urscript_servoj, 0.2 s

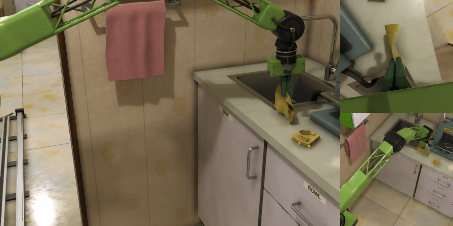R joints 13 62 57 0 57 90, 1105 -243 954, 7 -2 -100, -97 23 -7, 2. Torso joints 711. Base. Camera 335 -1376 1490, 28 87 -41, 95 -31 -2
servoj([0.2281, 1.0794, 0.9925, -0.0038, 0.9986, 1.5776])
rq_move(249)
set_torso([0.711])
set_base([0.000, 0.000, 0.0000])

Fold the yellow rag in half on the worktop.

servoj([0.2394, 1.0887, 0.9697, 0.0028, 0.9978, 1.5630])
rq_move(244)
set_base([0.000, 0.000, 0.0001])
